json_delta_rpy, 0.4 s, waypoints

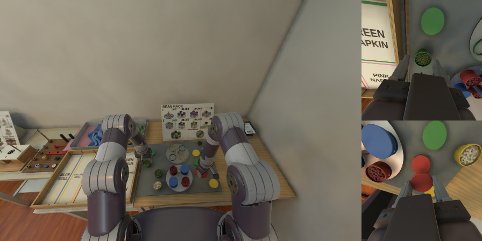R 375 -152 73, 0 -1 -100, 61 -79 1, 55. L 470 221 69, 0 0 -100, -5 -100 0, 62. Base. Camera 26 -1 862, 72 -2 -69, -3 -100 0

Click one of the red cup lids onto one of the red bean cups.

{"right": {"position": {"x": -28.0, "y": 85.5, "z": 9.2}, "rotation": {"roll": 0.5, "pitch": 0.3, "yaw": 7.0}, "grip": 0.47}, "left": {"position": {"x": 0.1, "y": -0.2, "z": 0.0}, "rotation": {"roll": 0.0, "pitch": -0.1, "yaw": 0.0}}, "base": {"forward": 0.2, "left": -0.1, "turn_left": 0.0}}
